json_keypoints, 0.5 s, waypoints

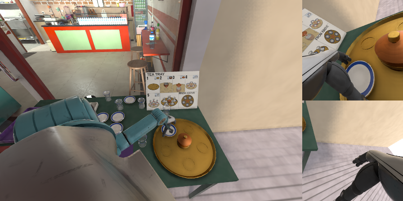R 383 -277 211, 0 0 -100, 100 0 0, 96, tips 15 -12 123, 21 106 124, 4 106 125. L 444 330 30, -2 -7 -100, -97 -22 3, 96, tips 16 19 120, 21 -112 120, 4 -113 121. Base. Head 52 42. Camera 85 66 673, 46 59 -67, 79 -62 0
{"right": {"points": [382.9, -276.6, 330.7, 324.9, -276.7, 210.7, 440.9, -276.6, 210.7], "thumb": [15.0, -11.9, 123.1], "index": [21.2, 105.6, 124.3], "middle": [4.0, 106.1, 125.3]}, "left": {"points": [445.7, 338.4, 149.3, 387.0, 316.7, 31.7, 500.1, 342.4, 27.7], "thumb": [15.7, 18.8, 119.7], "index": [21.2, -112.1, 120.4], "middle": [3.9, -113.3, 121.4]}, "base": [0.0, 0.0, 0.000], "head": [0.908, 0.733]}

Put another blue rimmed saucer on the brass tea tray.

{"right": {"points": [382.9, -276.7, 330.7, 324.9, -276.7, 210.7, 440.9, -276.6, 210.7]}, "left": {"points": [421.0, 351.9, 206.3, 364.4, 338.5, 86.4, 477.7, 363.5, 86.2], "thumb": [15.7, 18.6, 119.2], "index": [21.2, -113.1, 120.4], "middle": [3.9, -113.7, 121.7]}}
